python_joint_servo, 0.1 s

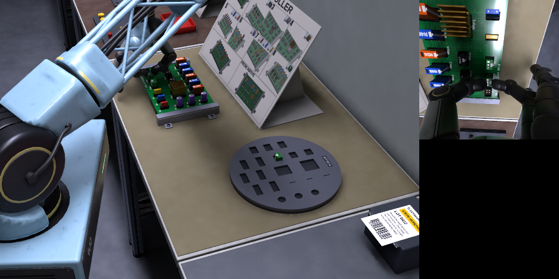R joints -44 68 58 88 -65 63 -78, 221 733 43, 2 -1 -100, -96 -29 -2, 8, tips 0 -16 157, 30 95 176, 0 14 159, -30 95 176. Torso joints 580. Camera 346 -684 919, 2 79 -62, 100 -3 0
arm.servo_j([-0.760, 1.194, 1.015, 1.531, -1.134, 1.094, -1.367])
arm.gripper.move(0.008)
arm.move_thumb(0.000, -0.016, 0.157)
arm.move_index(0.030, 0.095, 0.176)
arm.move_middle(0.000, 0.014, 0.159)
arm.move_ring(-0.030, 0.095, 0.176)
torso.move(0.580)

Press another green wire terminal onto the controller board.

arm.servo_j([-0.757, 1.198, 1.020, 1.532, -1.139, 1.098, -1.364])
arm.gripper.move(0.009)
arm.move_thumb(0.000, -0.017, 0.158)
arm.move_middle(0.000, 0.015, 0.160)
